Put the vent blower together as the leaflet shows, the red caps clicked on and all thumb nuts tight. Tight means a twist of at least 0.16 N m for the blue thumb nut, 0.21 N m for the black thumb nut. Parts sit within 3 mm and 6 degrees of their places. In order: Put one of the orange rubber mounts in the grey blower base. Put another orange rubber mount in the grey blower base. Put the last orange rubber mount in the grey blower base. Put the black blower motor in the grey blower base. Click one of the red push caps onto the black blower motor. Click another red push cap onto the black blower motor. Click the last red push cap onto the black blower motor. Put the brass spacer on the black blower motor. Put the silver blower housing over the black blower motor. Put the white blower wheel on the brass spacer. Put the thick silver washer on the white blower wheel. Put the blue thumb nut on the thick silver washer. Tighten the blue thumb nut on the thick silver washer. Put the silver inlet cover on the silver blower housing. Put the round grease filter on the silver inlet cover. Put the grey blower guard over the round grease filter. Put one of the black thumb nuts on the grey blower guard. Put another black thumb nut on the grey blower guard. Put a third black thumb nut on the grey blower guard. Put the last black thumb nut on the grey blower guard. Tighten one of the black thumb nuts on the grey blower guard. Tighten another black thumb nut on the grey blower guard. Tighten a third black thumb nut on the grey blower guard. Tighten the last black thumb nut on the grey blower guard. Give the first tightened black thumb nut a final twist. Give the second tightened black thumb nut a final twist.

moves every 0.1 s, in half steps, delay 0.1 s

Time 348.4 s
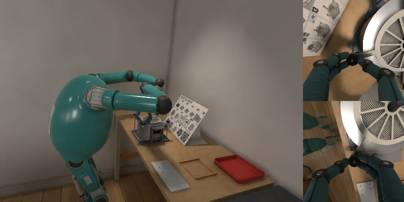C515 R497617542500600499599500517016t500483645i512515646m488518647e519564472 L522616603501600501431501428017t500517645i512482647m488484645e461556645

Ri500482492 Li500523490m500517493
hold
Rt500520491i500487495m500481493 Lt500480491i500518493m500513495
Rt500507497i500495498m500493498 Lt500493497i500506498m500504498
Rt500499500i500501500m500501500 Lt500501500i500499500m500499500
R501500497t500498500i500502500m500502500 Lt500502500i500498500m500498500
Rt500497500i500503500m500502500 Lt500503500i500497500m500497500
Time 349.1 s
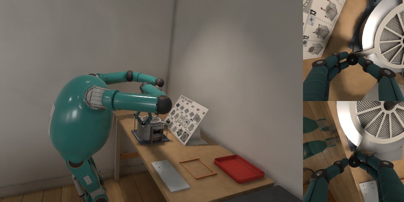C515 R497617542500600499599500516021t500481645i512517646m488520647e519564472 L522616603501600501429501430021t500519645i512480647m488482646e461556645

Rt500496500i500504500m500503500 Lt500504500i500497500m500496500
Rt500494500i500507500m500505499 Lt500506500i500496500m500494500
Rt500496500i500507500m500503499 Lt500504500m500494500
Ri500504500 Lm500497500
